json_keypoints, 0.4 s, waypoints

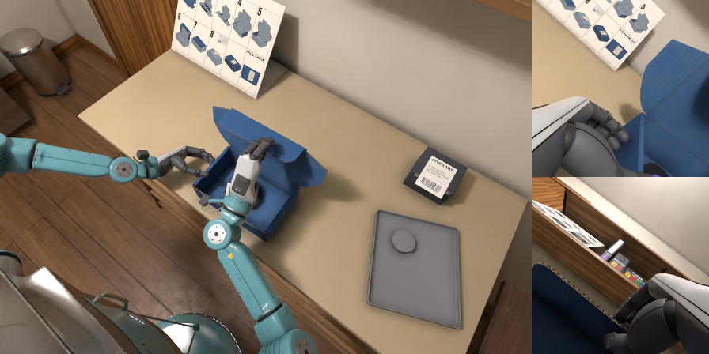R 588 68 233, 97 15 -20, 20 1 98, 5, tips 16 35 123, 20 54 125, 3 55 124. L 524 225 60, 38 -89 -23, -84 -44 31, 50, tips 25 -8 125, 21 -73 125, 4 -73 126. Base. Camera 257 -188 833, 39 30 -87, 62 -79 1
{"right": {"points": [472.1, 50.4, 256.4, 585.9, 68.1, 220.4, 590.8, 68.4, 244.6], "thumb": [15.8, 35.0, 123.5], "index": [20.5, 54.2, 125.2], "middle": [3.4, 55.1, 124.2]}, "left": {"points": [477.6, 332.4, 87.7, 494.3, 209.6, 71.0, 553.1, 240.4, 49.3], "thumb": [24.7, -7.9, 125.0], "index": [21.4, -72.6, 125.5], "middle": [3.7, -72.8, 125.6]}, "base": [0.0, 0.0, 0.000]}

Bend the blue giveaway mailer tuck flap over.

{"right": {"points": [459.1, 49.4, 286.5, 564.6, 66.4, 224.9, 580.9, 67.6, 279.9], "thumb": [15.5, 20.8, 124.7], "index": [21.4, 73.8, 124.6], "middle": [3.3, 71.7, 125.5]}, "left": {"points": [479.5, 333.9, 83.2, 498.7, 213.3, 63.2, 549.9, 239.6, 45.0], "thumb": [15.7, -14.7, 124.0], "index": [20.4, -67.2, 124.4], "middle": [3.7, -69.5, 124.6]}, "base": [-0.1, 0.0, -0.001]}
